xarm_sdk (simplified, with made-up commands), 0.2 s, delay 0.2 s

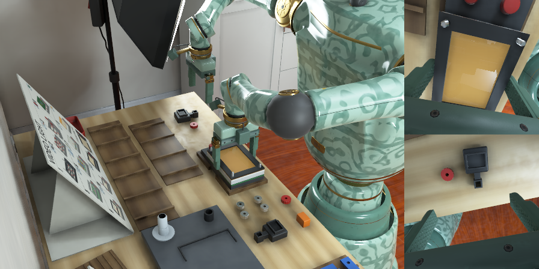R 343 -365 103, 1 -1 -100, 3 -100 1, 108. L 372 -73 47, 0 1 -100, -100 -3 0, 99. Base. Camera 869 811 825, -34 -75 -57, -91 42 -1
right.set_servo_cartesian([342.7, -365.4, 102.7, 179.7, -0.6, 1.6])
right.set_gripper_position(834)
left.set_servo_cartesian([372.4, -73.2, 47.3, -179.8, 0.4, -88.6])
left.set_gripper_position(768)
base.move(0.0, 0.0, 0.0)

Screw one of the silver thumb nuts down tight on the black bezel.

right.set_servo_cartesian([342.6, -365.4, 102.8, 179.7, -0.6, 1.6])
left.set_servo_cartesian([372.2, -72.4, 46.3, -179.7, 0.2, -88.5])
left.set_gripper_position(850)
